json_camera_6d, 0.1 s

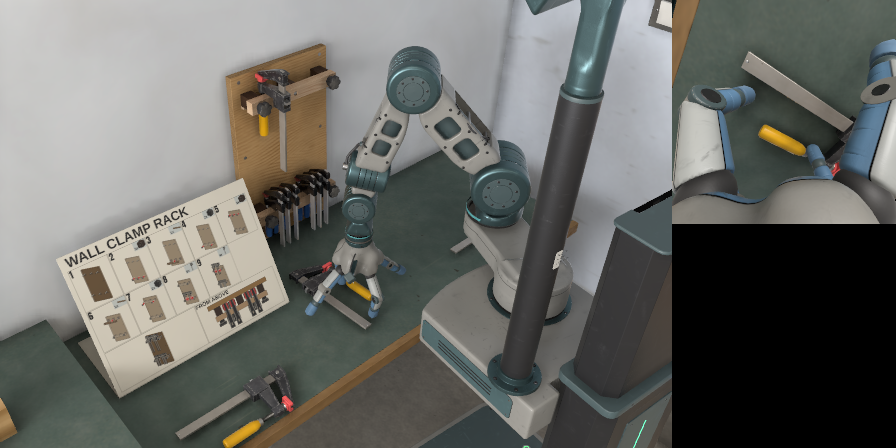R 48 160 1589, -1 79 61, -54 -52 66, 105, tips 0 -62 157, 122 0 139, 0 62 157, -124 0 138. Base. Camera 1119, 0 -79 -61
{"arm": {"position": [0.048, 0.160, 1.589], "rotation": [-0.840, 0.328, -0.432, -0.542, -0.516, 0.663], "gripper": 0.105, "thumb": [0.000, -0.062, 0.157], "index": [0.122, 0.000, 0.139], "middle": [0.000, 0.062, 0.157], "ring": [-0.124, 0.000, 0.138]}, "base": [0.000, 0.000, 0.000]}

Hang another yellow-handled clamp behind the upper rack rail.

{"arm": {"position": [0.064, 0.157, 1.593], "rotation": [-0.842, 0.327, -0.430, -0.540, -0.515, 0.665], "gripper": 0.104, "thumb": [0.000, -0.062, 0.157], "index": [0.123, 0.000, 0.138], "middle": [0.000, 0.061, 0.157], "ring": [-0.124, 0.000, 0.138]}, "base": [0.000, 0.000, 0.000]}
